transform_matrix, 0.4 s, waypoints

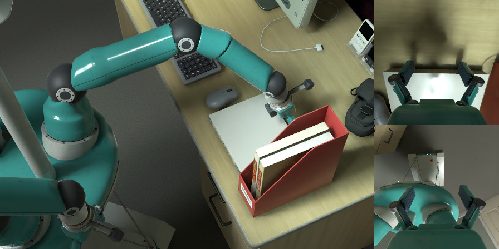R 285 -145 232, 0 0 -100, 0 -100 0, 96. L 607 478 20, 22 22 -95, 71 -70 0, 96. Camera 738 -490 1489, -24 48 -84, 93 37 -5
right matrix: 1.000 0.000 -0.001 0.285 0.000 -1.000 0.000 -0.145 -0.001 0.000 -1.000 0.232; gripper: 0.096
left matrix: 0.670 0.709 0.218 0.607 0.674 -0.705 0.222 0.478 0.311 -0.002 -0.950 0.020; gripper: 0.096

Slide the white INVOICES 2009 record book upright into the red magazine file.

right matrix: 1.000 0.000 -0.001 0.285 0.000 -1.000 0.000 -0.146 -0.001 0.000 -1.000 0.232
left matrix: 0.670 0.709 0.219 0.569 0.673 -0.705 0.222 0.438 0.312 -0.001 -0.950 0.018
